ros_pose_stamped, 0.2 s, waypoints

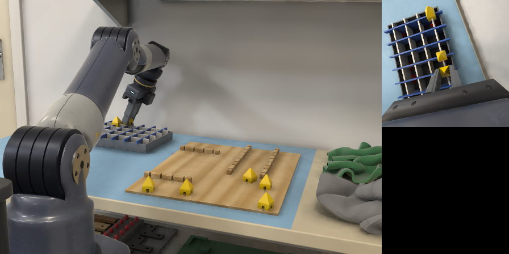R 724 188 858, 3 42 -91, 100 -7 0, 23. Base. Camera -534 -448 1171, 92 31 -23, 33 -94 2
pose: {position: {x: 0.7238, y: 0.1884, z: 0.8579}, orientation: {x: -0.714, y: -0.665, z: -0.159, w: 0.148}}
gripper: {position: 0.0234}
base: {forward: 0.0000, left: 0.0000, turn_left: 0.000}

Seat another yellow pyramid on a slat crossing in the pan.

pose: {position: {x: 0.7228, y: 0.1885, z: 0.8551}, orientation: {x: -0.716, y: -0.664, z: -0.160, w: 0.146}}
gripper: {position: 0.0154}
base: {forward: -0.0001, left: 0.0001, turn_left: 0.000}
